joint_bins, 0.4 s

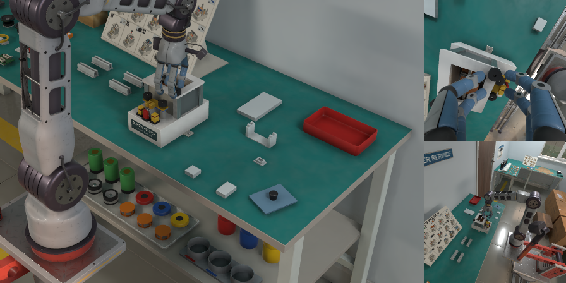R joints 4 0 112 4 70 154, 712 -9 157, -3 6 -100, -93 -37 1, 34, tips 18 -25 147, 18 25 147, -18 24 146, -18 -25 146. Torso joints 156. Base. Camera -389 -1053 1100, 62 51 -59, 64 -76 2

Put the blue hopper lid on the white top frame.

140 127 117 126 142 99 69 128 128 128 128 128 128 128 128 128 128 128 128 128 128 128 128
